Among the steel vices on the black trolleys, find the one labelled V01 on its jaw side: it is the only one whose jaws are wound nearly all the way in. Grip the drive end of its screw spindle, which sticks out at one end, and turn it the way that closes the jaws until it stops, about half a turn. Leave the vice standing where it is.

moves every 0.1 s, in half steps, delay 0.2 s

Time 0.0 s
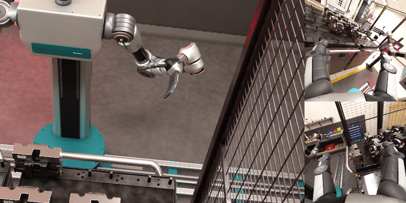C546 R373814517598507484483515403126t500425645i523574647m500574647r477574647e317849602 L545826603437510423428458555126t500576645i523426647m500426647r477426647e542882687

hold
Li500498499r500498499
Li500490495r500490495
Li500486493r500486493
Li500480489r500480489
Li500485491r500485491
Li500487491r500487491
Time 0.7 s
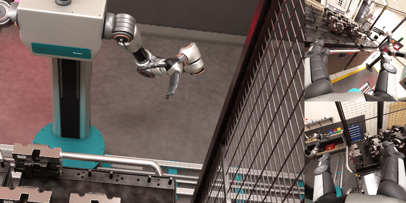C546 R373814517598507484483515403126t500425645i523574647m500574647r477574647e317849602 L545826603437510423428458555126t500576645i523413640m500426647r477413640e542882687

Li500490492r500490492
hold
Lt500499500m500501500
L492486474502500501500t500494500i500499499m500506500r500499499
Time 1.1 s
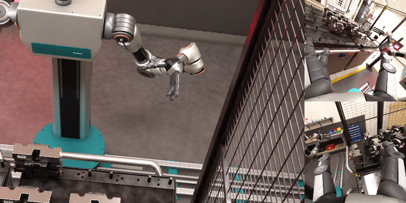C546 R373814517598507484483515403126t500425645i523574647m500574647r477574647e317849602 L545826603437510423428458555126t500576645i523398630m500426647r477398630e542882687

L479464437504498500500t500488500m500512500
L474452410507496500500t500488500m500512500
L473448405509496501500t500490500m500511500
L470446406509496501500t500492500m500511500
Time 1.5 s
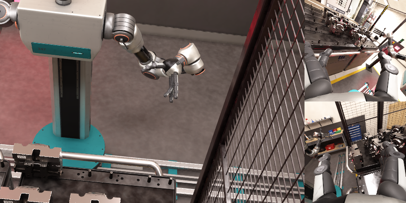C546 R373814517598507484483515403126t500425645i523574647m500574647r477574647e317849602 L542820591437512423427456553111t500566645i523398629m500437647r477398629e552879680

L470446406506494501500m500511500
L472448407506494501500t500494500m500511500
L472448407508496502500t500494499m500511498
L472448407509496501500t500493499m500511493e579406428
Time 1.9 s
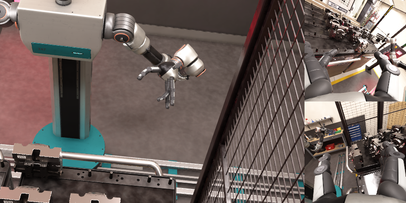C546 R373814517598507484483515403126t500425645i523574647m500574647r477574647e317849602 L535809571439517423426452548091t500558646i523398629m500449647r477398629e572867664

L471446404507494500500t500492499m500512488e575394433
L470446406506494501500t500491500m500513486e565384434
L470446406506496501500t500491497m500511490e558368441
L475454420506496501500t500490494m500511495
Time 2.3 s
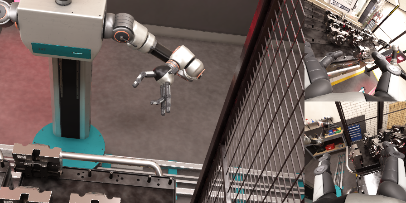C546 R373814517598507484483515403126t500425645i523574647m500574647r477574647e317849602 L529797550441522423425449543068t500550645i523398629m500465636r477397629e588843649

L484468441t500491490m500509498
L486474457502498501500t500490488m500506500
L489476463502498501500t500489489m500503500e521366512
L492478463502496501500t500490493e514322531
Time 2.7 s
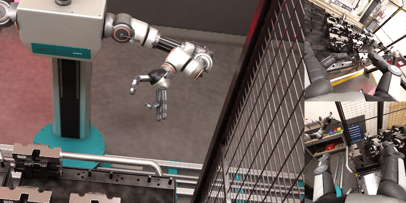C546 R373814517598507484483515403126t500425645i523574647m500574647r477574647e317849602 L524790536441525423425447540044t500538636i523397629m500476631r477397629e595818642

L496488472t500492496e500372519
Lt500494499
Lt500497500m500501499
Lt500496501m500501500
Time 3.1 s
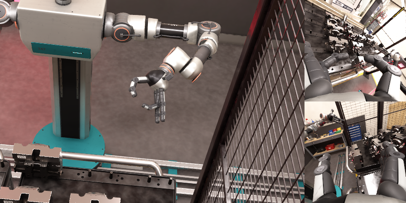C546 R372814517598507484483515403126t500425645i523574647m500574647r477574647e317849602 L523787531443526422424447538033t500528628i523397629m500477631r477397629e597793646

hold
Lt500498500
L497498501
L497498501
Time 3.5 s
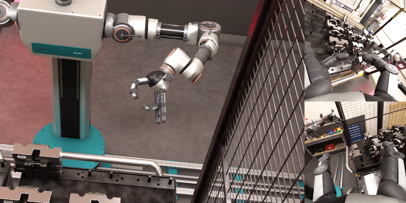C546 R373814517598507484483515403126t500425645i523574647m500574647r477574647e317849602 L523787531443525422425447538029t500524629i523397629m500478631r477397629e597793646

hold
hold
hold
hold
L500500500501500503500
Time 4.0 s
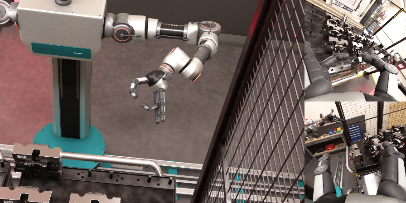C546 R373814517598507484483515403126t500425645i523574647m500574647r477574647e317849602 L523787531443525422425447538028t500524629i523397629m500478631r477397629e597793646

L500498500504498509500
L495496501509498524500
L490494501516496540500
L491492499524494558500
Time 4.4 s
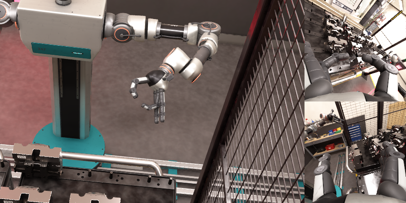C546 R373814517598507484483515403126t500425645i523574647m500574647r477574647e317849602 L523786531441522422429439536028t500524629i523397629m500478631r477397629e597795646

L491490495531494574500
L494490490540494589500
L501496482549492601500e501542491
L507508472558490611500
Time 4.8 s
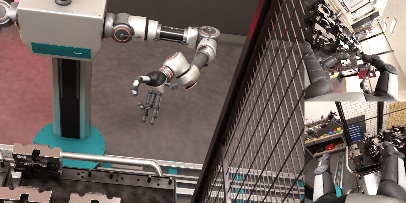C546 R373814517598507484483515403126t500425645i523574647m500574647r477574647e317849602 L521783530437508423471405514028t500524629i523397629m500478631r477397629e597801645

L508522463567490619500
L507550453578490623500
L501576447589490625500
L487606448597488623500
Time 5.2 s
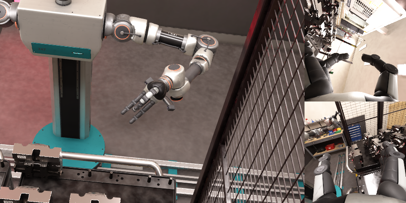C546 R373814517598507484483515403126t500425645i523574647m500574647r477574647e317849602 L523789522443494418555423467028t500524629i523397629m500478631r477397629e596813641

L465632456605488618500
L447638468606488611500
L436618478603490605500
L427592489600490598500
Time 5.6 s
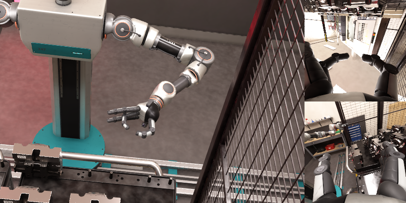C546 R373814517598507484483515403126t500425645i523574647m500574647r477574647e317849602 L516815512449510415584529454028t500524629i523397629m500478631r477397629e592824632

L417576502596492589500
L406566517594496577500e471526450
L404560529590498565500e473516451
L406550537582500553500e474512457
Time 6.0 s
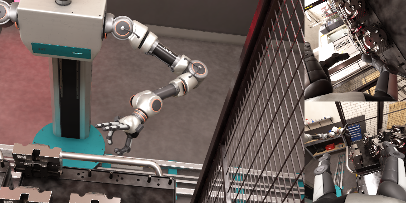C546 R373814517598507484483515403126t500425645i523574647m500574647r477574647e317849602 L498834512439531427539592506028t500524629i523397629m500478631r477397629e585833621

L414540544573502541500e476512462
L425530544562504529500e478508466
L442522540551504521500e483506474
L457514530536504514500e488504481
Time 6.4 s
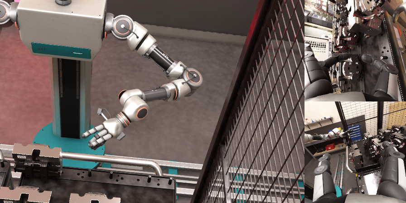C546 R373814517598507484483515403126t500425645i523574647m500574647r477574647e317849602 L479843522426543448509582556028t500524629i523397629m500478631r477397629e580836613

L474508520521502508500e493500489
L489504510510502503500
hold
L500500500
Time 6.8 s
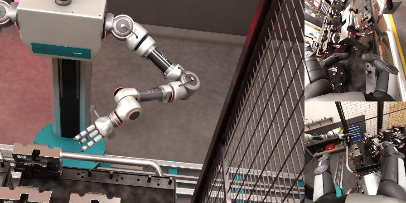C546 R373814517598507484483515403126t500425645i523574647m500574647r477574647e317849602 L472846527422546458504571570028t500524629i523397629m500478631r477397629e578837610

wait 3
L501500498
L502502497
hold
hold
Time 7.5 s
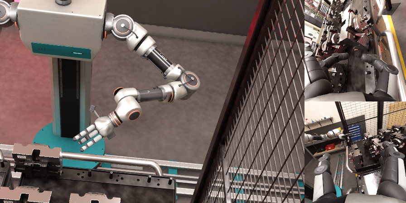C546 R373814517598507484483515403126t500425645i523574647m500574647r477574647e317849602 L472846527422546458504571570028t500524629i523397629m500478631r477397629e578837610

L497516485515500502500
L493532468527502505500
L491538460532502505500
L490538462534502506500
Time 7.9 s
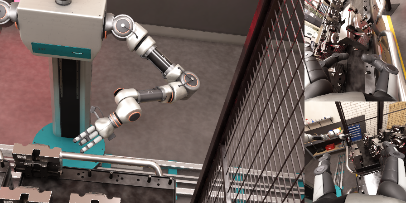C546 R373814517598507484483515403126t500425645i523574647m500574647r477574647e317849602 L472848524421548462503566575028t500524629i523397629m500478631r477397629e575837606

L491536464534502506500
L492534467532502505500
L489534468532502505500
L485534470532502505500
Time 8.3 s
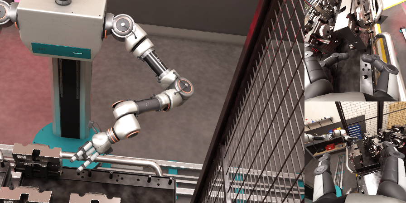C546 R373814517598507484483515403126t500425645i523574647m500574647r477574647e317849602 L470857516418552476502545589028t500524629i523397629m500478631r477397629e567839598

L484532472532502505500
L483530474533502503500
L480528479533502503500
L478524482532502505500
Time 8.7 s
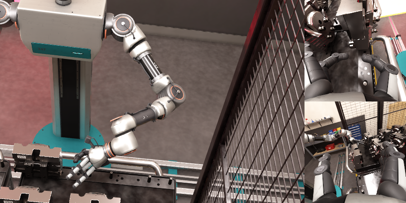C546 R373814517598507484483515403126t500425645i523574647m500574647r477574647e317849602 L467864510415552490502522598028t500524629i523397629m500478631r477397629e557841589

L478520487532502505500
L477514491529502506500
L479508497517502503500
L481502500
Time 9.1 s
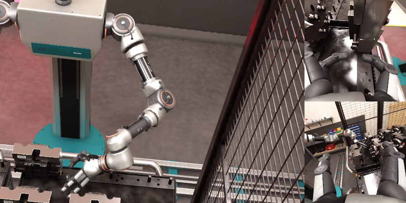C546 R373814517598507484483515403126t500425645i523574647m500574647r477574647e317849602 L462869507413549505504497600028t500524629i523397629m500478631r477397629e547841582

L487500502501500498500
L490500501
hold
hold
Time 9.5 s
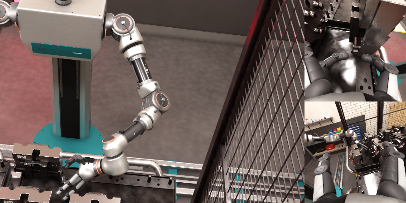C546 R373814517598507484483515403126t500425645i523574647m500574647r477574647e317849602 L458869507413548508505492600028t500524629i523397629m500478631r477397629e544841581

hold
hold
L496498500t500496500m500505500
L494498499
Lt500496500m500505500
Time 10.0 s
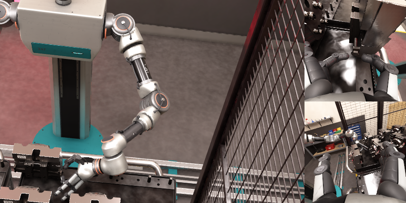C546 R373814517598507484483515403126t500425645i523574647m500574647r477574647e317849602 L458869507413548508505492600028t500524629i523397629m500478631r477397629e544841581

L498500499t500496500m500505500
Lm500505500
Lt500497500m500505500
Lt500496500m500505500
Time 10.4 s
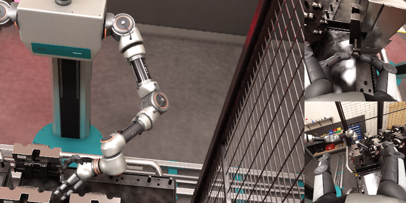C546 R373814517598507484483515403126t500425645i523574647m500574647r477574647e317849602 L457869507413548508505492600018t500520629i523397629m500484631r477397629e543841580

Lt500496500m500500499
L499500502t500496499m500500499
Lt500497498i500501501m500507496r500501501
Lt500498498i500503502r500503503
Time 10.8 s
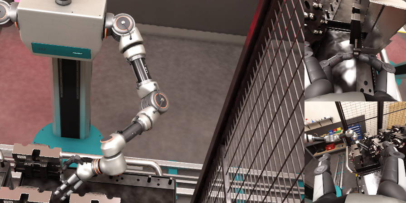C546 R373814517598507484483515403126t500425645i523574647m500574647r477574647e317849602 L457869507413548508505492600013t500517630i523397629m500486631r477397629e543841580

L500500500497500501500t500499498i500504503r500504503
L499500502486500501500t500498498i500504504m500509496
L499500502472500500500t500497498i500503503r500502502e525506517
L500500504467500501500t500496498i500504503m500509496r500503503
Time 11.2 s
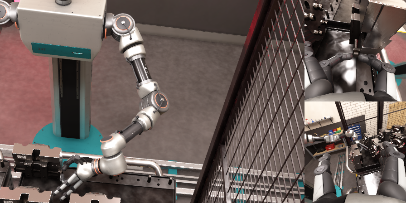C546 R373814516598507484483515403126t500425645i523574647m500574647r477574647e317849602 L457869507413548507505494600012t500517629i523401632m500487631r477401632e544842581

L500500504464500502500i500503502m500510495r500504503
L498500503464500502500t500495497r500502501
L498500503464500502500i500502502m500511494
L499500502464500502500t500494497i500503502m500512494r500502502
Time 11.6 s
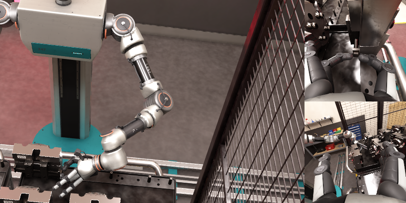C546 R373814517598507484483515403126t500425645i523574647m500574647r477574647e317849602 L457869507412548494505520598012t500517629i523405635m500487631r477404635e550844586

L499500502465500500500t500493496m500513493r500504503
L499500502467500501500i500501500
L499502502466500503500t500492496i500501501m500514492r500501500
L499502502464500502500t500491495i500502501m500515491r500501501e515514523
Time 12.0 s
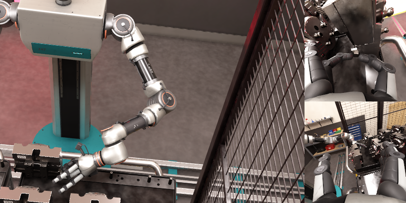C546 R373814517598507484483515403126t500425645i523574647m500574647r477574647e317849602 L457869507412545482505545589012t500517629i523408637m500488631r477406637e553848591

L499502502465500500500
L499502502465500500500i500503502m500516490r500503502
L499502502466500503500t500490494r500501501
L497502501466500503500m500517489
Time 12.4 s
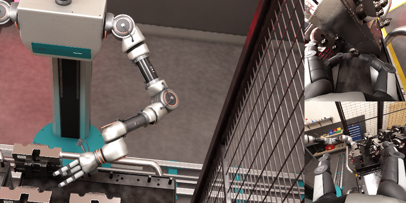C546 R373814517598507484483515403126t500425645i523574647m500574647r477574647e317849602 L457869507412538471504566575012t500517629i523410638m500488631r477408638e556852596

L498502499465500500500t500489494i500502501m500518489r500501500
L498502499465500500500t500489493i500502501m500519488r500498498
L498502499467500501500
L498502499480500502500t500488493i500502501m500520487r500502501
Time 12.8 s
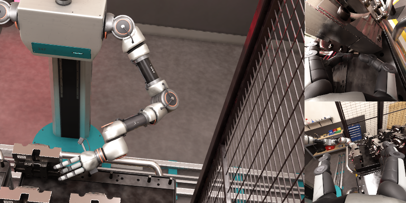C546 R373814517598507484483515403126t500425645i523574647m500574647r477574647e317849602 L457869507412528463504584555012t500517629i523411639m500488631r477410639e557856600

Lt500487492m500521486r500505503
hold
Lt500486492i500502501m500522485r500505503
Lt500489494i500501501m500518489r500502501
